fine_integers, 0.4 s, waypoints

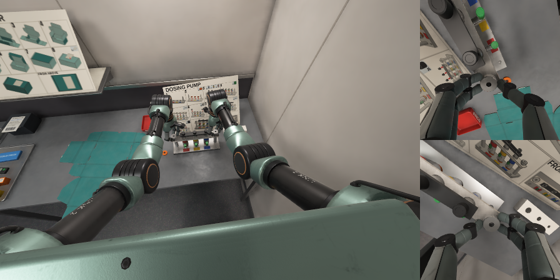R 612 -100 120, 0 0 -100, 64 -77 0, 24, tips 0 -20 146, 12 22 147, -12 20 147. L 611 124 120, 0 1 -100, -88 48 0, 24, tips 0 20 146, 12 -21 147, -12 -20 147. Base. Head -7 57. Camera 126 -9 806, 54 -7 -84, -13 -99 0
61230,-9988,11967,29517,10607,9,2393,0,-2020,14564,1151,2163,14714,-1152,2002,14733,61140,12448,12017,-16045,26978,73,2368,0,2026,14623,1151,-2107,14688,-1151,-1998,14696,0,0,0,-1258,9958

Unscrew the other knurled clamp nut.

61184,-9995,11991,25436,18364,-9,645,0,-1259,14276,1152,1189,14447,-1151,1173,14487,61096,12489,11963,-22854,21452,29,712,0,1174,14229,1152,-1358,14447,-1151,-1308,14407,-20,48,1,-1259,9958
